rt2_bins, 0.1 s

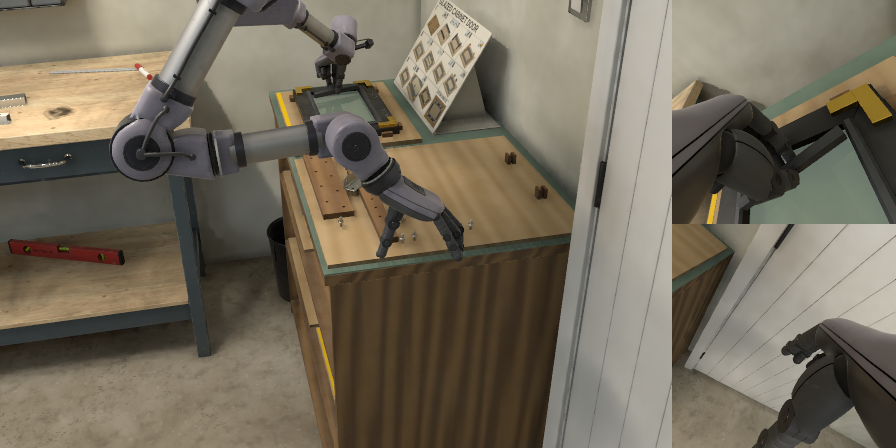R 257 -318 173, -1 -10 -100, 100 5 -2, 96, tips 15 -12 123, 26 105 124, 5 106 125, -16 106 122, -40 102 103. L 131 775 51, 0 -1 -100, 39 -92 1, 6, tips 15 -36 124, 21 -57 125, 5 -57 125, -12 -43 55, -28 -40 51. Base. Camera 137 -1367 843, -1 86 -51, 100 -1 -4

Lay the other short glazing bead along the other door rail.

0 128 128 128 128 128 128 0 128 128 128 128 128 128 128 128 128 128 128 128 128 128 128 128 128 126 129 128 121 255 128 128 128 128 128 128 128 128 128 128 128 128 128 128 128 128 128 128
